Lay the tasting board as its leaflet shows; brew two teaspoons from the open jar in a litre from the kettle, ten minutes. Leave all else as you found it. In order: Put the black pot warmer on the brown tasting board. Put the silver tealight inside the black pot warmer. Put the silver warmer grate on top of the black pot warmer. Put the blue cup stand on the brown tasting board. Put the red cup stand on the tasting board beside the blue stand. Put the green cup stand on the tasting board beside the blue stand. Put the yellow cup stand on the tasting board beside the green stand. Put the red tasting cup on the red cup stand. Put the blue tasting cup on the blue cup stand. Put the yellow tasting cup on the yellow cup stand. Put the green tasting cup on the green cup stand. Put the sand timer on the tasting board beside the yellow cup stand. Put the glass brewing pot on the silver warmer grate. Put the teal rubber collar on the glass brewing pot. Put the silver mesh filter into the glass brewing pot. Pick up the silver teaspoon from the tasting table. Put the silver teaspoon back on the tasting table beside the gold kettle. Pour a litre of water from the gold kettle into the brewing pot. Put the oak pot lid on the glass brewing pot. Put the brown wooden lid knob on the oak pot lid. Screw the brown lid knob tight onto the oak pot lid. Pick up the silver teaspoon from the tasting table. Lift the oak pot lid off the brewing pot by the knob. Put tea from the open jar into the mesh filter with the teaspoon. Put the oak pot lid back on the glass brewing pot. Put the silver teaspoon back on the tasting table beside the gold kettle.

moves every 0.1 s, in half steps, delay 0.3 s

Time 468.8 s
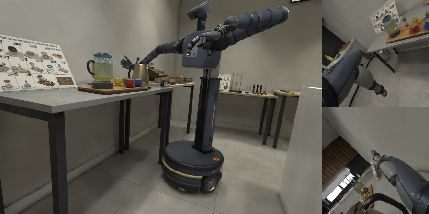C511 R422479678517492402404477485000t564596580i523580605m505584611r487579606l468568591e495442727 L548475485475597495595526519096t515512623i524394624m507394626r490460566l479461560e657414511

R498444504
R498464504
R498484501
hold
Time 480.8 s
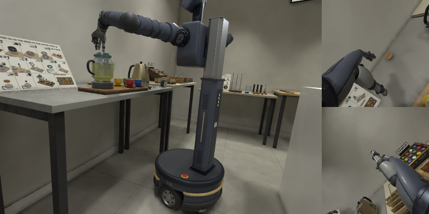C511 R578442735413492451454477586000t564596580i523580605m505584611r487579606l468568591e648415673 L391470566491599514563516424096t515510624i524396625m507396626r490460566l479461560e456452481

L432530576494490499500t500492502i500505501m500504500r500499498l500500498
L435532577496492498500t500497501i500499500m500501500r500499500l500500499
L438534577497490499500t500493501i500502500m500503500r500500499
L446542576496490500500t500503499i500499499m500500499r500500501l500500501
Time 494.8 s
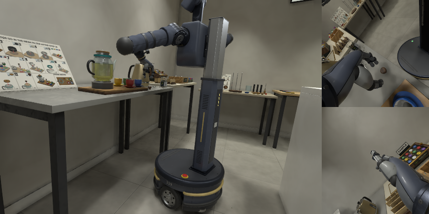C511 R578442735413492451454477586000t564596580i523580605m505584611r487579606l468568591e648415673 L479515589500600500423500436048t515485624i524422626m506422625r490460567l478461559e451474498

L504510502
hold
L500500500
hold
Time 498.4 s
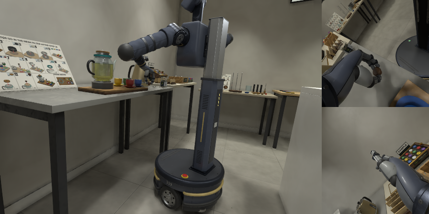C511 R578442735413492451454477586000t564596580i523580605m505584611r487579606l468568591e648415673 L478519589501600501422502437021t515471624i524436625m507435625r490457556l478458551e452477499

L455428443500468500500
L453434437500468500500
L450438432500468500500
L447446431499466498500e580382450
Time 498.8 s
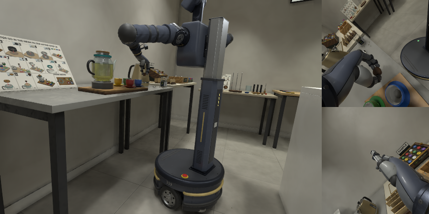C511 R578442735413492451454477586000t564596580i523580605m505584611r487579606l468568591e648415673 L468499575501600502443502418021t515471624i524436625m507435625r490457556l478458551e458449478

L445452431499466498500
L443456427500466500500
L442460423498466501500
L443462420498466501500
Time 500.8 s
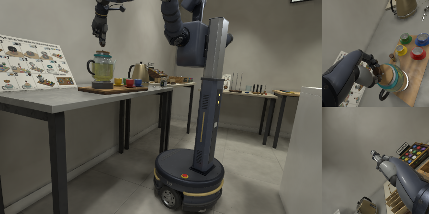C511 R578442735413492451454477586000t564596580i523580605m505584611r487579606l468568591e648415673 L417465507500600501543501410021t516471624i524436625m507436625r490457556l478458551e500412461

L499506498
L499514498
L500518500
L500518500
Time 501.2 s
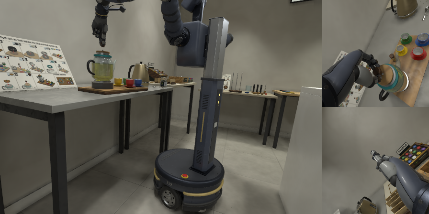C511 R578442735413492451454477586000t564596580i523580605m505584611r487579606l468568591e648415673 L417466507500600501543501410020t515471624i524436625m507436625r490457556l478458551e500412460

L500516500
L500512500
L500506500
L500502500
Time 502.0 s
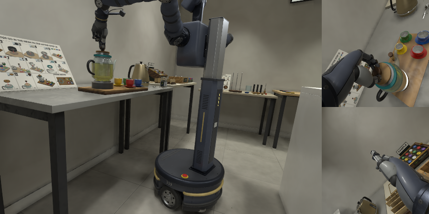C511 R578442735413492451454477586000t564596580i523580605m505584611r487579606l468568591e648415673 L417471507500600501543501410020t515471624i524436625m507436625r490457556l478458551e499413460

L500502500500526500500
L498504501500536500500
L498504501498554501500e455524507
L500504500498570501500
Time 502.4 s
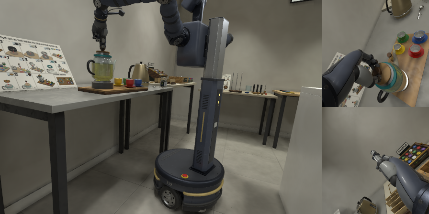C511 R578442735413492451454477586000t564596580i523580605m505584611r487579606l468568591e648415673 L417471507499600501535502406020t515471624i524436625m507436625r490457556l478458551e498415460

L498504501498578501500t500485496
L498502501500580500500
L499502498499580498500
L499502498497574499500
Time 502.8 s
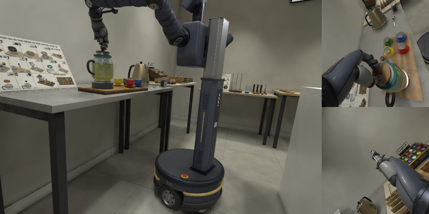C511 R579442735413492451454477586000t564596580i523580605m505584611r487579606l468568591e648415673 L417471507499600501491501400020t515471624i524436625m507436625r490457556l478458551e488421461

L500502500498546501500
L500500500t501488497i499506498m500505498
L502500499499500498500t500496499i500502499m500502499
L501500497499492498500t500501500i500499500m500499500
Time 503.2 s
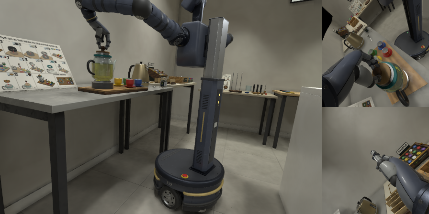C511 R578442735413492451454477586000t564596580i523580605m505584611r487579606l468568591e648415673 L417471508499600502439501421021t515471624i524436625m507436625r490457556l478458551e473431467

L499500498500480500500t500502500i500498500m500498500
L500500500500468500500t500503500i500497500m500497500
L500492500500464500500t500504500i500496500m500496500
L500486500500460500500t501511500i500488500m500489500r500502504l500501502
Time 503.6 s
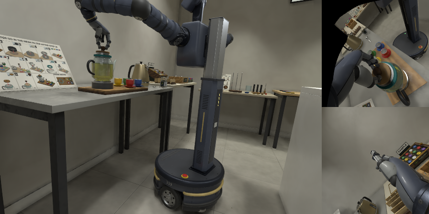C511 R578442735413492451454477586000t564596580i523580605m505584611r487579606l468568591e648415673 L417471507500600501444501417024t514473624i525434625m507434625r490457556l478458551e474430466

L500490500500438500500r500501503l501502505
L500496500500414500500i499493500r500502507l500501504
L502498499502402499500r500500504
L503498498503400501500t500501500r500500504l500500502e588438490
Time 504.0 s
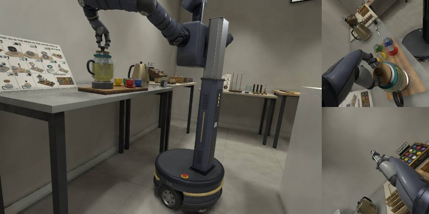C511 R578442735413492451454477586000t564596580i523580605m505584611r487579606l468568591e648415673 L417469507500600501477500403043t515482624i525424625m507424625r490458559l478460554e482425463

L503498501501402502500r500500502
L501500502500402500500r500500502e570408525
L498500501502404499500r500500502l500500502
L498498501501410502500e530370581
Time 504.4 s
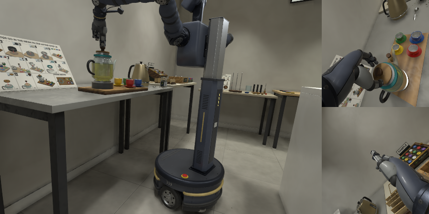C511 R578442735413492451454477586000t564596580i523580605m505584611r487579606l468568591e648415673 L417469507500600501541501409048t515485624i524422625m507422625r490459563l478460557e496415460

L499498503501442502500r500501501l501500501
Lr500501501l501500501
Ll501501501
L500502496500500500500
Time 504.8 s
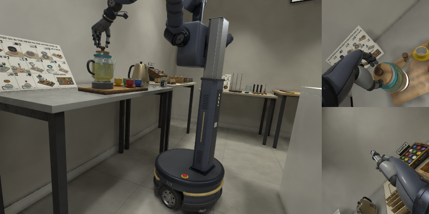C511 R579442735413491451454477586000t564596580i523580605m505584611r487579606l468568591e648415673 L417469508500600501590501457048t515485624i524422625m507422625r490459566l478460559e507388474

hold
Lt500496500i500503500m500503500
L501500502500504500500t500488500i500511500m500512500
L500500500500508500500t500488500i500511500m500512500e501518483
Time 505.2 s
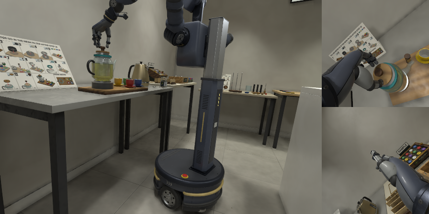C511 R578442735413492451454477586000t564596580i523580605m505584611r487579606l468568591e648415673 L417469507500600502591501458048t515485624i524422625m507422625r490460566l479461560e507387474

L499502498500508500500t500489500i500512500m500512500e503524479
L499502498498508501500t500490500i500511500m500512500e503526479
L500500500500510500500t500498500i500507500m500501500
L500500500500510500500t500494498i499501499m499503498r500500499l500500499
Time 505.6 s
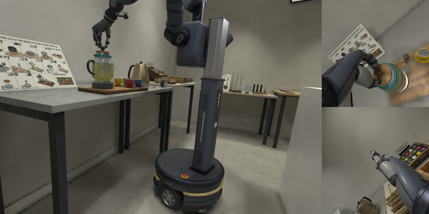C511 R578442735413492451454477586000t564596580i523580605m505584611r487579606l468568591e648415673 L417469507499600502589501454024t515473624i524434625m507434625r490460566l479461560e507391472

L502504499500512500500t501485495i499502498m499505496r500500497l500500497e499532477
L501506497500516500500l501500497
L499506498500524500500t500494498i500501499m500503499r500500497
L498508501500536500500t499497499m500502499r500500497l501499498
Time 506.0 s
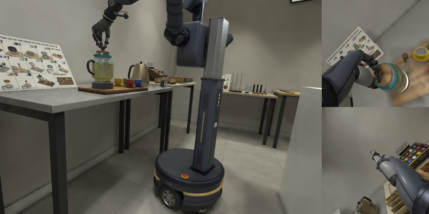C511 R578442735413492451454477586000t564596580i523580605m505584611r487579606l468568591e648415673 L417469508499600501586501448021t515473625i524437625m506436625r490460566l479461559e508395468

L498508501499560498500r500499498
L499506498497584499500l500499499
L497506499498598501500
L497506499500600500500
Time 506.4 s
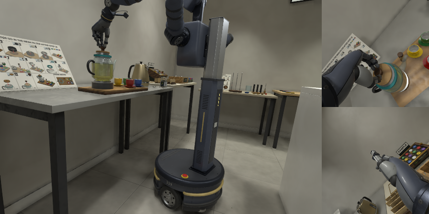C511 R579442735413491451454477586000t564596580i523580605m505584611r487579606l468568591e648415673 L417469507499600501571502430021t516472624i524436625m506436625r490460562l479460556e506405462

L497506499500600500500t499495499
L498506501498600501500
L500504500497600499500t500492498i499504499m500504499r500499499e412534537
L499504498499596498500
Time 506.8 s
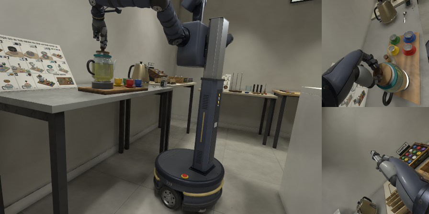C511 R579442735413491451454477586000t564596580i523580605m505584611r487579606l468568591e648415673 L417469507499600501498501400021t516472624i524436625m506436624r490459561l479460555e488426460

L497502499499562498500t500490498i499505499m500505499r500499498l500500499
L498498501t500492498i499504499m500504499r500500499
R499498498 L501498497499500498500t500497500i500501500m500502500
R502498499 L502500499500492500500t500501500i500499500m500499500r500500501l500500501
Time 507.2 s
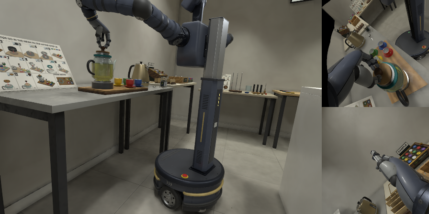C511 R578442735413492451454477586000t564596580i523580605m505584611r487579606l468568591e648415673 L417469508499600502439501421020t516471624i524436625m506436625r490458560l479460555e472433467

L500502500500480500500t500504500i500497500m500497500r500500501
L500502500500466500500t500505500i500496500m500496500
L502502499500438500500t500505500i500495500m500495500
L502500499502410499500t500510500i500489500m500489500r500500502l500500501
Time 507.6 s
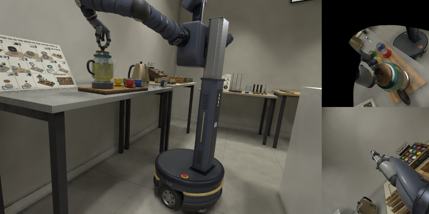C511 R578442735413492451454477586000t564596580i523580605m505584611r487579606l468568591e648415673 L417469507499600501441501419021t515472624i523436625m506436625r490459560l478460555e472433467

R502500499 L502496499502394499500m500490500r500501503l500500502
L502496499502390499500
L500498500502392499500t500503501i500497501r500501503l500500502e595430492
L500500500501392502500
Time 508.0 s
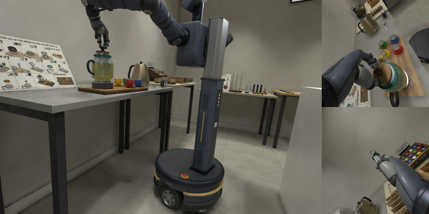C511 R578442735413492451454477586000t564596580i523580605m505584611r487579606l468568591e648415673 L417469507500600501491501400038t515480624i523427625m506427625r490459562l478460556e483426462

L500500500501398502500m500499500
L501498502501406502500l501501502e541374562
L499498503501430502500r500500501
L499500503501468502500l501501501
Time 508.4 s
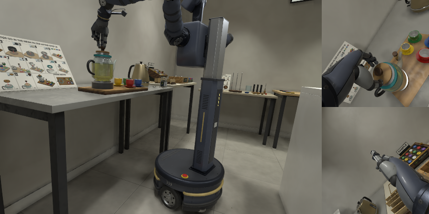C511 R578442735413492451454477586000t564596580i523580605m505584611r487579606l468568591e648415673 L417469507500600501573501432048t515485625i523422626m506422625r490460565l478460558e506405462

L498500501
hold
L501500497500500500500
hold
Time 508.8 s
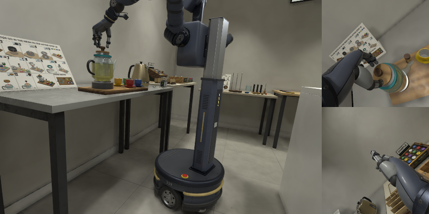C511 R578442736413491451454478586000t564596580i523580605m505584611r487579606l468568591e648415673 L417469508499600501591501458048t515485625i523422626m506422625r490460566l479461560e508391471

L501500502
L500500500500502500500t500491500i500509500m500508501
L499500498500506500500t500487500i500513500m500511501
L499500498500508500500t500487500i500513500m500512500e500526481
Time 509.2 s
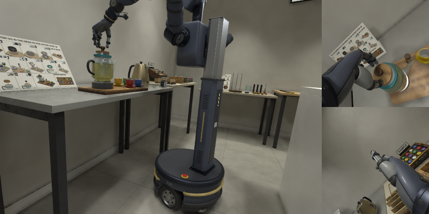C511 R578442735413492451454477586000t564596580i523580605m505584611r487579606l468568591e648415673 L417469507499600501591501458048t515485625i523422626m506422625r490460566l479461560e508390472

L500502500500510500500t500488499i500514499m500513499e501532478
L500500500500510500500t500490500i500507500m500511500e500528481
L500500500500508500500t501495498i499503498m500501499r500500499
L500502500500510500500t502487495i499505497m500502497r500500497l500500498
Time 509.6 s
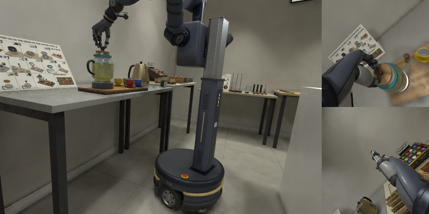C511 R578442735413492451454477586000t564596580i523580605m505584611r487579606l468568591e648415673 L417469507499600501588502453022t515472625i524435626m506435626r490460566l479461560e508395468

L500506500499514498500t502485494m500503496l500500497
L499506498500522500500t501493498i499503499m500501499r500500497
L500508500500530500500t500496499r500500497l500500497
L498510501500552500500t500497500r500499498l500499498
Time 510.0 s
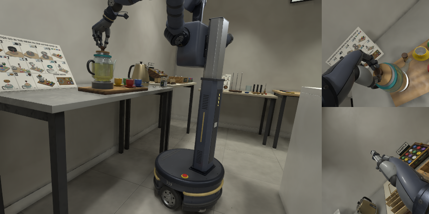C511 R578442735413492451454477586000t564596580i523580605m505584611r487579606l468568591e648415673 L417469507499600501585502447019t515470624i524437625m506436625r490460564l479461559e508398466

L497510499499580498500
L497510499499600498500e428582486
L498510501500606500500
L498510501498608501500l500500501
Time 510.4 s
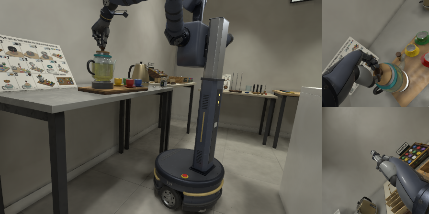C511 R579442735413491451454477586000t564596580i523580605m505584611r487579606l468568591e648415673 L417469507499600501564502423019t515469624i523436625m506436624r491460561l479460555e506410460

L498510501498608501500
L498508501497606499500
L500510500497606499500
L500508500499582498500
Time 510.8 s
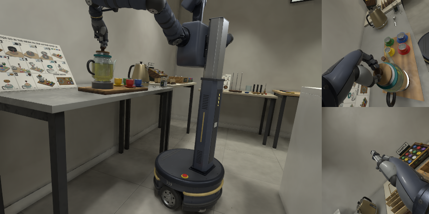C511 R579442735413491451454477586000t564596580i523580605m505584611r487579606l468568591e648415673 L417469507498600501490501401019t515470624i523437625m506436624r491459561l479460556e488425460

L497504499499540498500
L499502498499510498500t500497499i500501500
L502502499499496498500t499500500i499500500
L500502500499484498500t500502500i500498500m500498500
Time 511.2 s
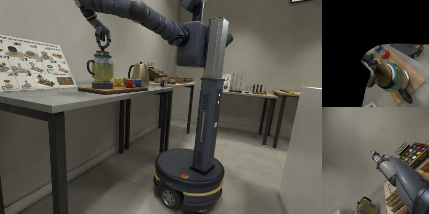C511 R578442735413492451454477586000t564596580i523580605m505584611r487579606l468568591e648415673 L417469507499600502430500428019t515470624i523437625m506436624r491459561l478460556e469436468

R500500500 L500502500499472498500t500503500i500497500m500497500
L500502500500452500500t500504500i500496500m500495500
L499502498500428500500t500509500i500492500m500492500r500500501l500500501e565454468
L501500497502412499500t501512500i500489500m500489500r500500502l500500502
